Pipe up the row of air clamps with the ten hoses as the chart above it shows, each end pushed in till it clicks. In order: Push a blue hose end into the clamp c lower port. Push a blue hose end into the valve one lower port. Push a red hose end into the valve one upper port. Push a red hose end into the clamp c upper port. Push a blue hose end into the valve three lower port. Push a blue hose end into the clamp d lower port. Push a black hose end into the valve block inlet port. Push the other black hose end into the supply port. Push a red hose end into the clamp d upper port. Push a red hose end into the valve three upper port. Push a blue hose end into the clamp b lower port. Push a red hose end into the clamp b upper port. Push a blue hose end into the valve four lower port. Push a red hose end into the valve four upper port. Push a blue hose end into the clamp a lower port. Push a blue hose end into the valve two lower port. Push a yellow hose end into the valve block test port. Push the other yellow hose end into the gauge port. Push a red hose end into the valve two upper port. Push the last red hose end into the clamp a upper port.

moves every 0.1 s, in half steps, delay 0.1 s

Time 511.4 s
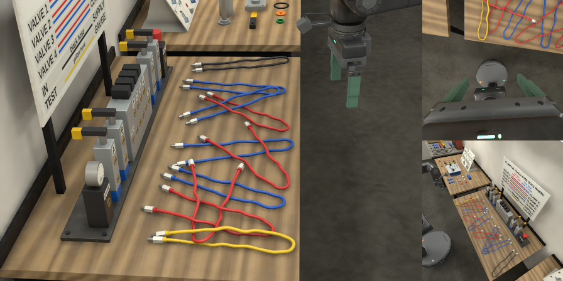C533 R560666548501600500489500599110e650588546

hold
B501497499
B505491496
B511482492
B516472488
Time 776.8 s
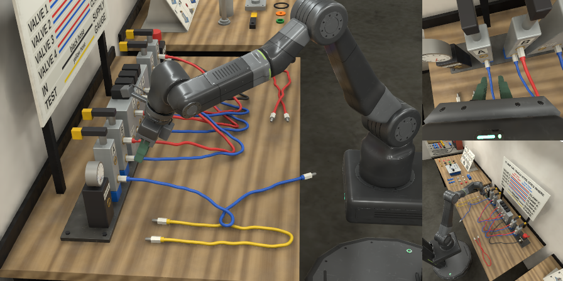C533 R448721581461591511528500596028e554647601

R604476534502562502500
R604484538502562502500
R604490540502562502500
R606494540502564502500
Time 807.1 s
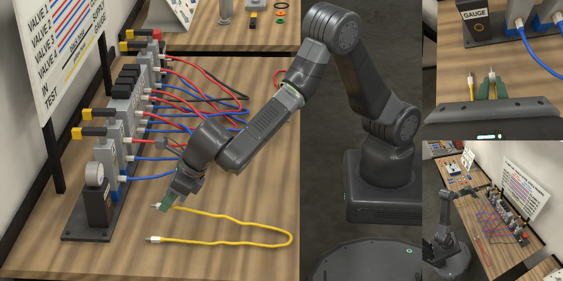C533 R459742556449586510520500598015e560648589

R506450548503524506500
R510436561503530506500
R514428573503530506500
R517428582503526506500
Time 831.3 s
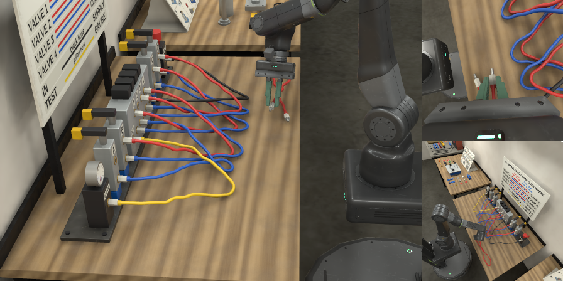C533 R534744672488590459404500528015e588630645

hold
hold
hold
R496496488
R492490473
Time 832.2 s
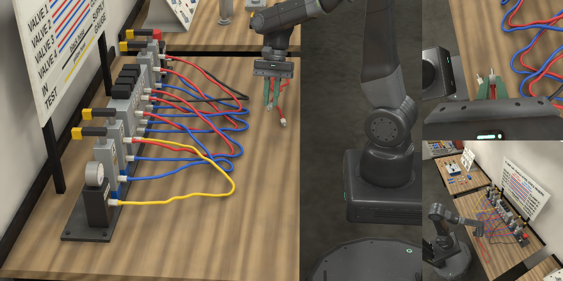C533 R531740663488590459404500529015e593628640

R468470395498508502500
R462464396498512502500
R456458401496520503500
R449454406494528503500
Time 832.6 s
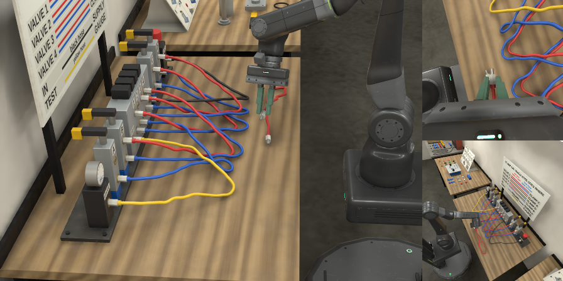C533 R523733639484590460407499536015e603627631

R441452419492540503500
R431454435491548505500
R424456462491552507500
R423462486493556507500
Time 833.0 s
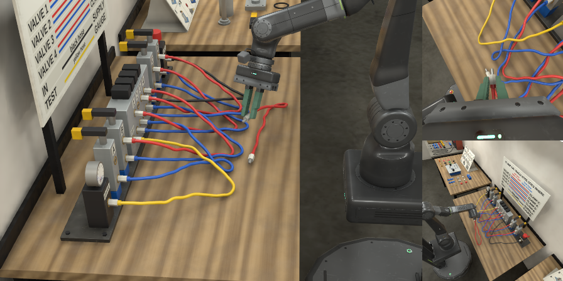C533 R512724624472588462419500558015e607627630

R422466508495558507500
R425470524497556504500
R424472536499556504500
R425476542499556506500
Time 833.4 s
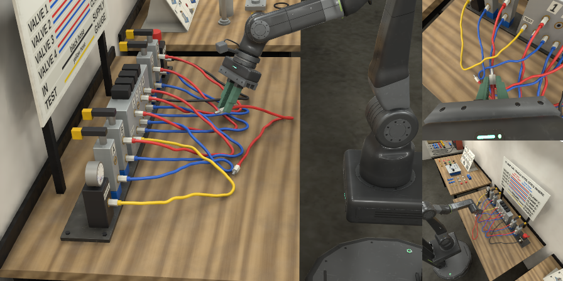C533 R493716625454585476453500589015e603627629

R424476547499556506500
R418480551501556504500
R408494551502548500500
R401512546501536496500
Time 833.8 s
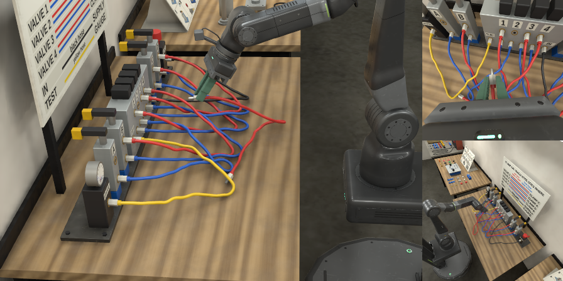C533 R476712635446584496492500600015e590628628

R405530541501526492500
R414540534501518492500
R429542526499512494500
R444538516499508496500
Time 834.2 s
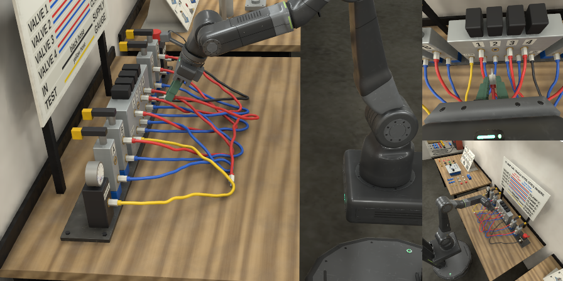C533 R456719643451587505510500600015e568635628

R461526509
R476516505
R490506503
R498502502
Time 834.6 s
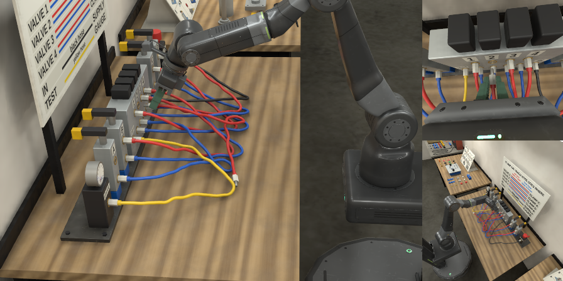C533 R448724644452588506512500599015e561638628

R502500502
hold
hold
hold
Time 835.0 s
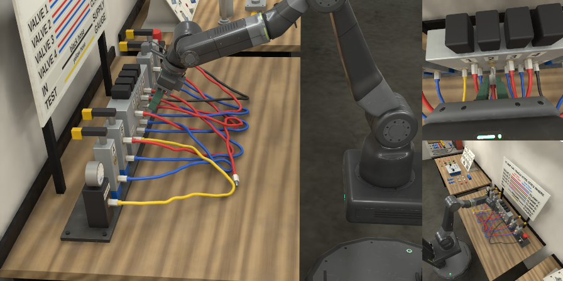C533 R448725645452588506512500599015e561638628

hold
hold
R504498501
hold
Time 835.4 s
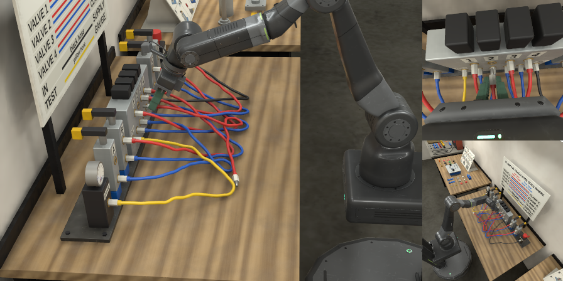C533 R448725645452588506512500599015e561638628

hold
hold
hold
R496494503
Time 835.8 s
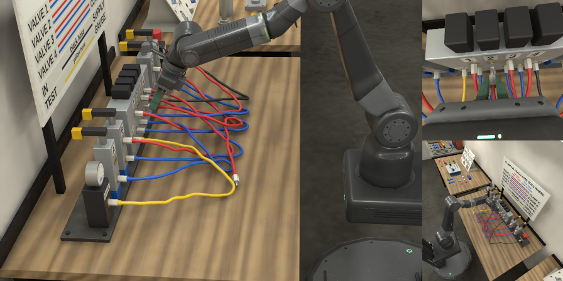C533 R448725645452588506512500599015e561638628

R493492505500500502500
R491494505
R492498503
R490500501
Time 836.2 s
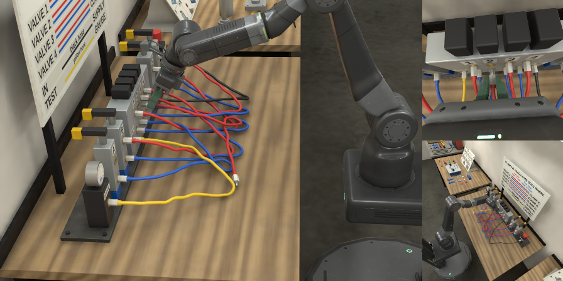C533 R446724646451587506512500599015e560639628

R490500501
R494500501
hold
hold
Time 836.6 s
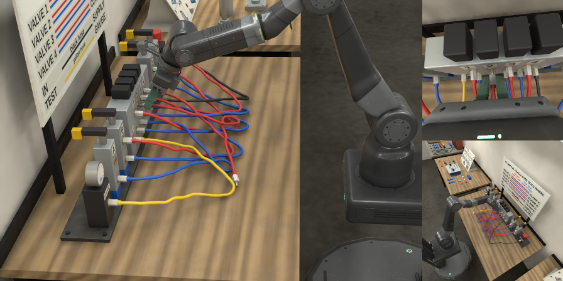C533 R444724646451587506512500599015e558640628

R496498501
R488498502
R482498502
R480500505
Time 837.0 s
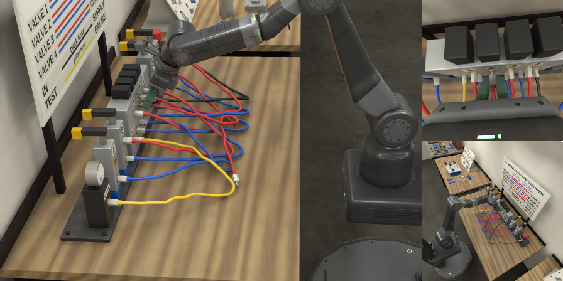C533 R442724646452587506512500599015e557641628

R482500504
R480500503
hold
hold
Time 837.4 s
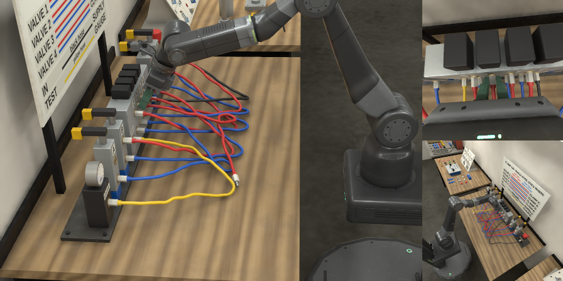C533 R441724646453588506512500599015e554642629

R498500502
R506500503
R508500503
R508500503500500500514
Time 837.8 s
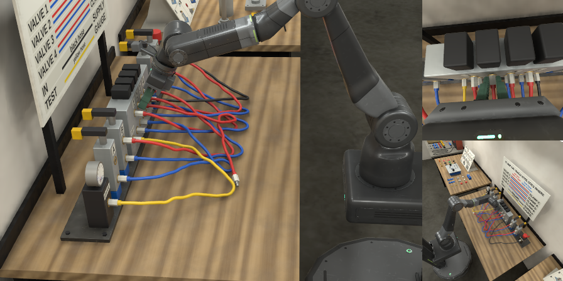C533 R441724646451587506512500599015e556641629

R508500503500500500510
hold
hold
R504496499
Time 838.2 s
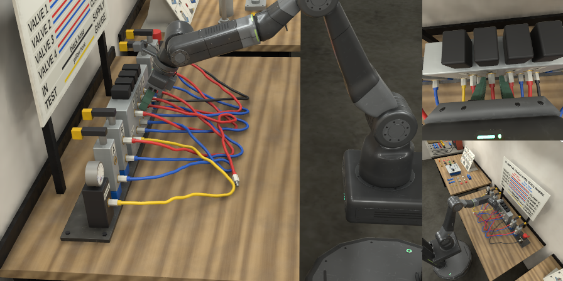C533 R442724647451587506512500599025e556641629

R508488497
R514476496
R523462491500496500500
R534454483500488500500
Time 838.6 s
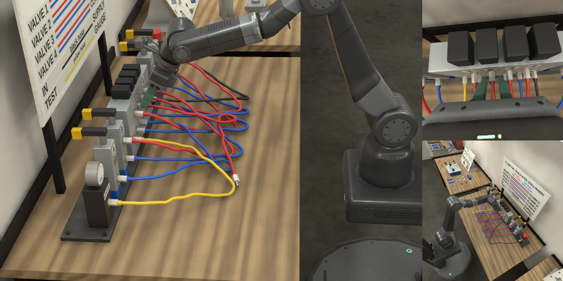C533 R444720646451587505511500599025e560639629

R550470465500466500504
R566494449500446500500
R570504438500434500500
R572502432500428498500
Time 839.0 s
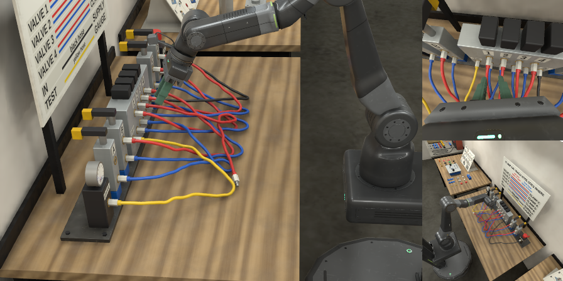C533 R457717636452587489476499597028e571634629

R567502430500426498497
R567504430498426500500
R570504434498428500500
R574500436500428498507
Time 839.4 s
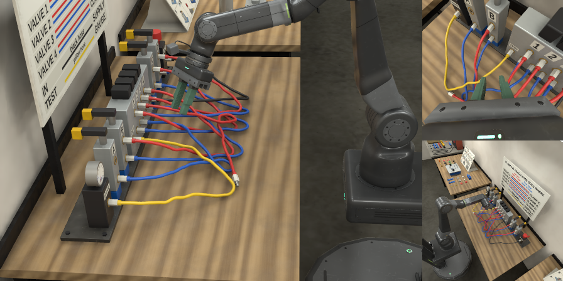C533 R471718621464587466430499571029e578632629

R574498438500426498500
R572502438500426500500
R570512436498426500500
R568526434500428498500
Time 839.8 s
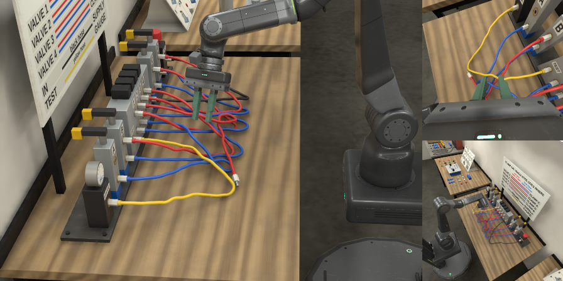C533 R487719608487587453403499525026e580631628

R567546441500432498500
R563558447500438498500
R551558461500450498500
R537552475500464500500
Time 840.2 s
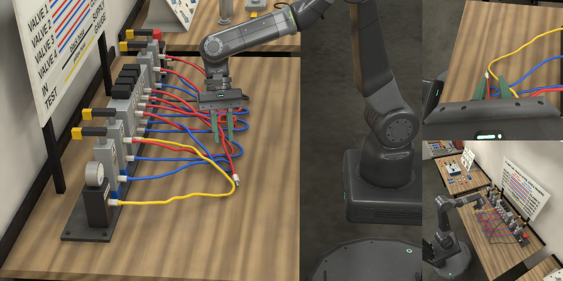C533 R499730597509587452402500481026e575633624

R524540487498478500500
R515526492500488500500
R508512497500494500500
hold
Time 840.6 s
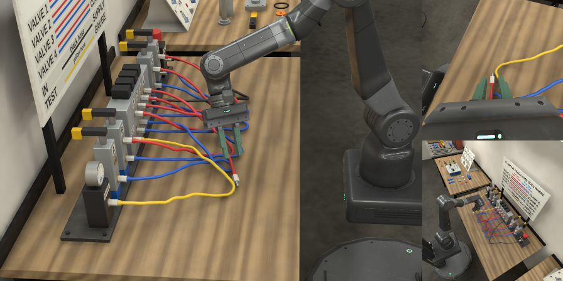C533 R503736595515587453405500469026e572634623

hold
hold
R504506501506504501500
R504518503513510504500
R506532501521516505500
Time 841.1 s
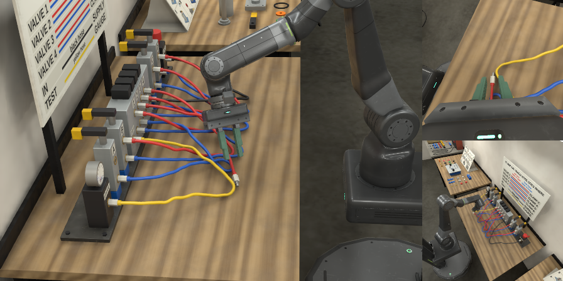C533 R503737595514588455404500471026e573634622

R504542503525520507500
R504544501521518505500
R504542503512512502500
R504538503506504501500
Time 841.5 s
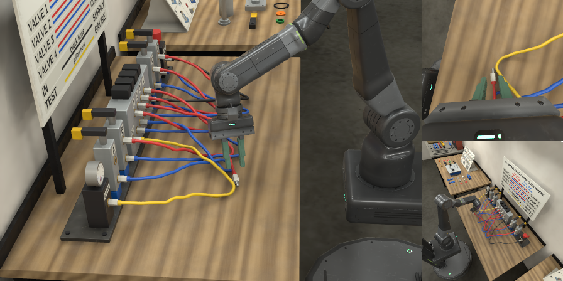C533 R504746595505595468401500483026e573634619

R504532503
R502526502
R500520502
R500512502
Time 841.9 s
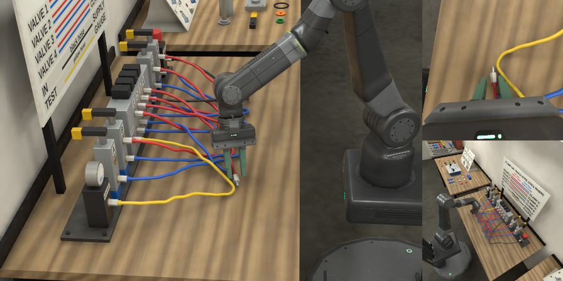C533 R504753596505595469401500484026e570635618

hold
hold
R502502502500500500474
hold
hold
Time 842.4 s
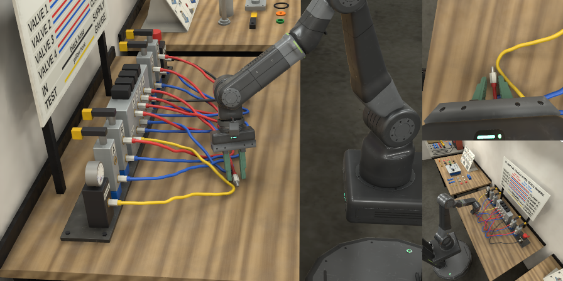C533 R504754596504595469401499484025e569635618

hold
R502498500
R502488500
R502476500
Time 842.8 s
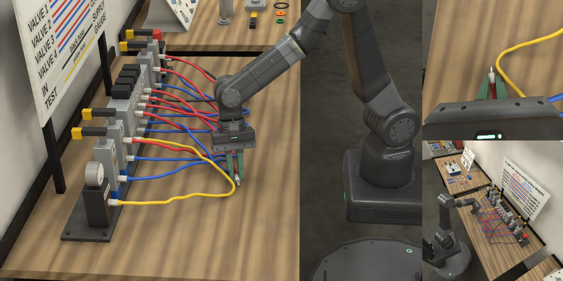C533 R504753596505595469401500484013e570635618

R502462500
R502456500
R502460500
R504470499
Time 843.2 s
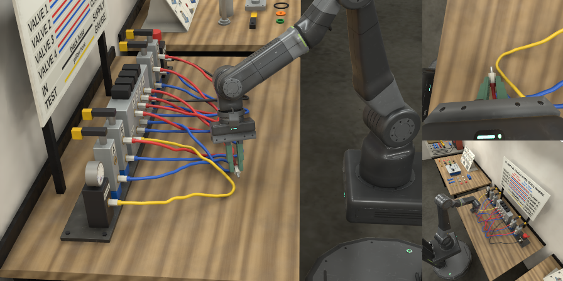C533 R504746596505595469401500484013e574633619

R502482502
R500492502
hold
hold
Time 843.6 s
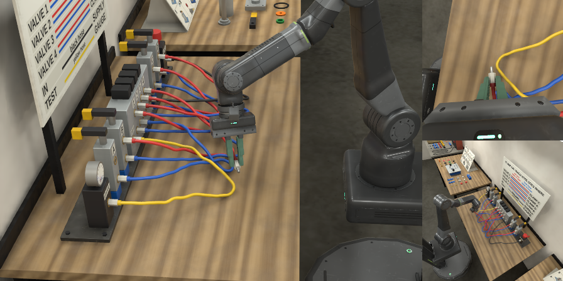C533 R504743596505595469401500484013e576633620

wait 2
R502498500500502500500
R497492496500508500500
R491486491500514500500
R486478484498522500500
